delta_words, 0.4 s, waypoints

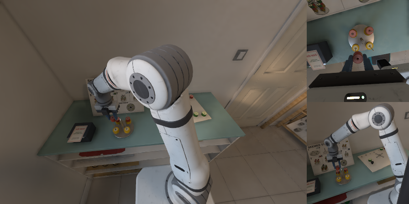R -244 491 381, 1 100 0, 100 -1 -2, 30. Base. Camera 671, 0 69 73, 100 0 0

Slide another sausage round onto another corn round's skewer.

R left 11 down 22 near 6 tipaway 0 close 30 B500500500
